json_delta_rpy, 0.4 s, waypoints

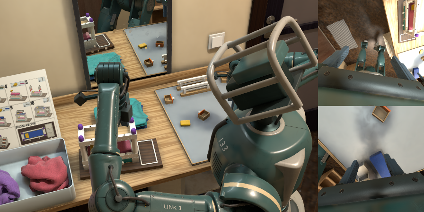R 146 -491 127, 1 0 -100, 29 -96 0, 67. L 406 95 435, 0 0 -100, 0 -100 0, 110. Base. Camera 72 797 1205, 22 -72 -65, -96 -28 -1

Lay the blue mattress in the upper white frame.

{"right": {"position": {"x": -53.2, "y": -37.8, "z": -29.7}, "rotation": {"roll": -0.4, "pitch": 0.2, "yaw": 15.2}}, "left": {"position": {"x": 0.3, "y": 0.2, "z": -0.4}}}
